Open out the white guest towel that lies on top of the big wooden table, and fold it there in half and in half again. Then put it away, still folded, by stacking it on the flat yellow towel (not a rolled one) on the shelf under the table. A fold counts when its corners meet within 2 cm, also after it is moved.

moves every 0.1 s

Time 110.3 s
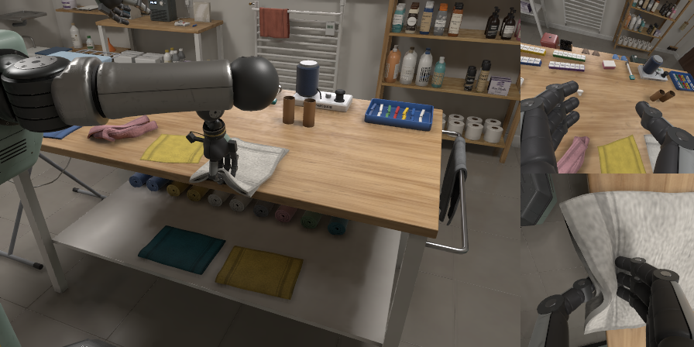C531 R471650502507598517535481592019t500482644i523519646m500519646r477518646e495556426 L398554597549555568587480454076t500548645i523454647m500454647r477454647e293499523

hold
Rt500499500
hold
R500499500495500502500t500503499i500498500m500498500r500498500
R500497502488500505500t500504499i500497500m500497500r500497500
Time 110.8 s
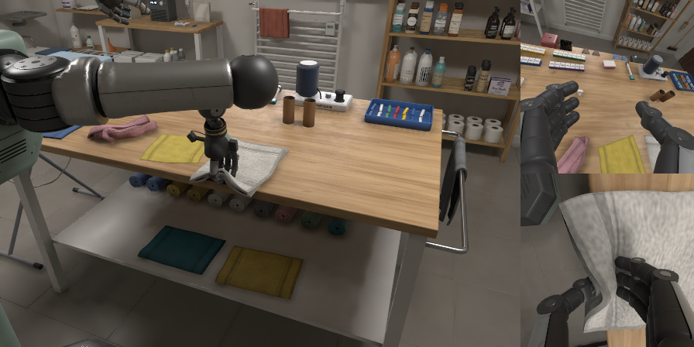C531 R472649502505599512536487593018t500482644i523519646m500518646r477518646e494556427 L398554597549555568587480454076t500548645i523454647m500454647r477454647e293499523

R500497504485500506500e491491537
R501497504484500506500t500503499i500497499r500497499e490487539
R501496504484500505500t500503499m500498499r500497499e486486542
R501498503484500505500i500498500m500498500e482487545
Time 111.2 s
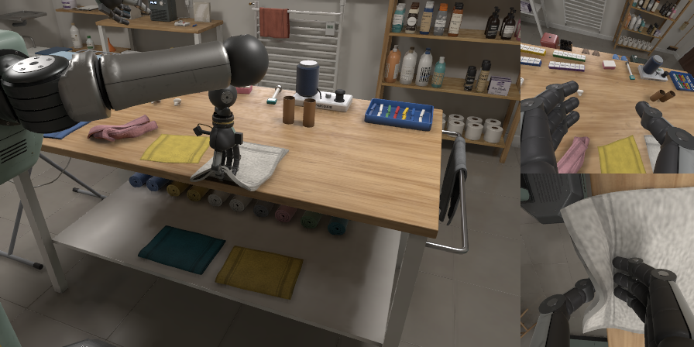C531 R472649503496599488536513593012t500485643i523516645m500515646r477515646e490551443 L398554597548555568587480454076t500548645i523454647m500454647r477454647e293500523

R501498504484500506500e481490543
R501498504484500506500e476494546
R501498503485500506500t500502500i500499500m500499500r500499500e472495546
R501498503485500505500i500499500e467497547
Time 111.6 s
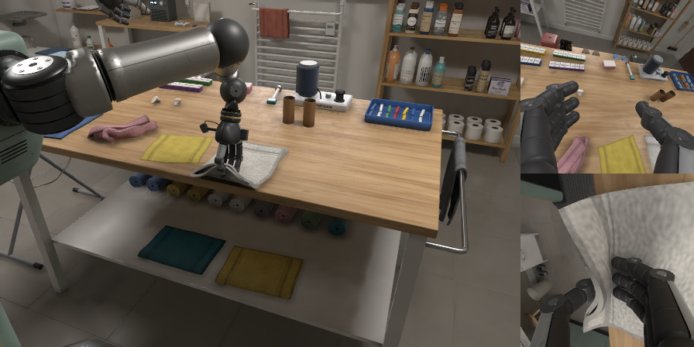C531 R472648504486593465533538587010t500487643i523514646m500514646r477513645e481547462 L398554597548555568587480454076t500548645i523454647m500454647r477454647e293500523

R501498502490500503500i500499500m500499500r500499500
Rt500502500i500499500
Ri500499500m500499500r500499500
Ri500499500m500498500r500499500
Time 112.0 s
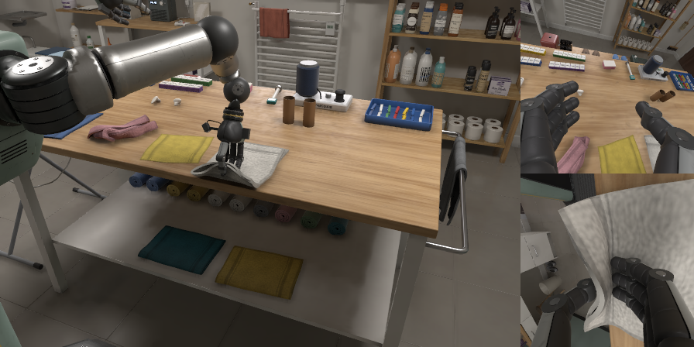C531 R473648505485590459532544584008t500488643i523513646m500514646r477513645e475547469 L398554597549555568587480454076t500548645i523454647m500454647r477454647e293500523

Rr500498500
Rt500502500i500498500
hold
R499499500t500503499i500498500m500497499r500498500
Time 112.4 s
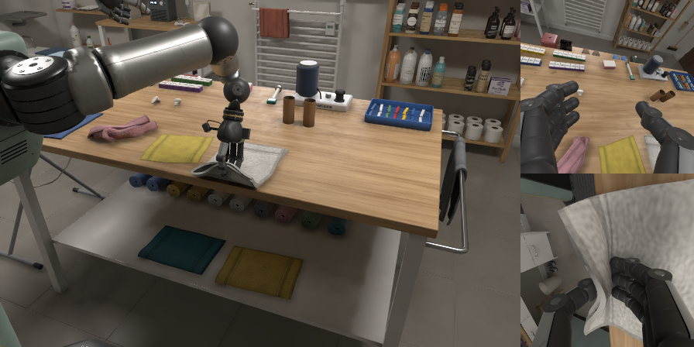C531 R473648505485590459532544584007t500488643i523513646m500513646r477512645e475547469 L398554597549555568587480454076t500548645i523454647m500454647r477454647e293500523

R501497506t500504498i500497499e489497512
R504494512t500505498m500496499r500497499e481495520
R506492517499501500500e476499525
R507492518r500498500e473501526
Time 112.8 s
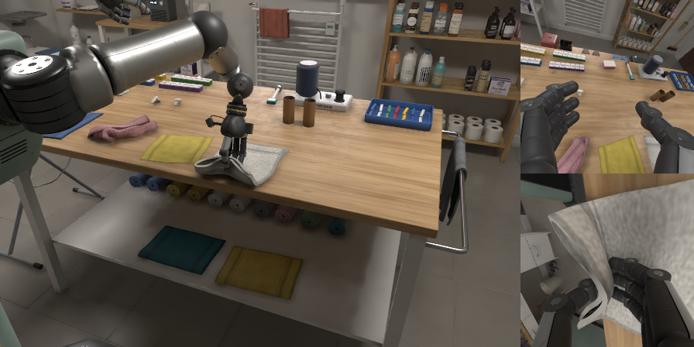C531 R475646511484589458533545583006t500489643i523511645m500513646r477509645e469546476 L398554597549555568587480454076t500548645i523454647m500454647r477454647e293499523

R507493519501500499500e474501523
R507493518502499499500
R506493517504500499500i500498500
R506495517505500498500
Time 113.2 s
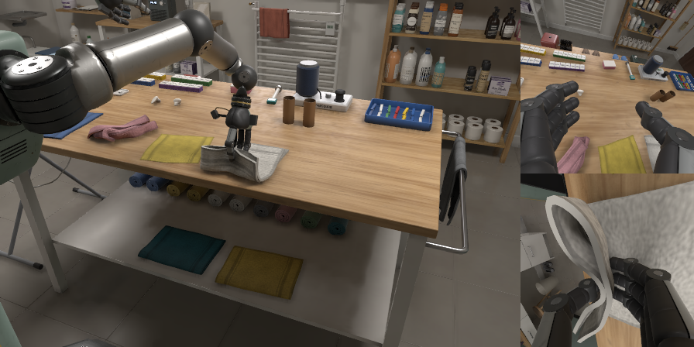C531 R478643520485591462533541585006t500489643i523511645m500513646r477509645e460546483 L398554597549555568587480454076t500548645i523454647m500454647r477454647e293500523

R507494518506500497500
R507494520507500497500t500504499
R508495521508500497500m500495499
R508496522508500497500
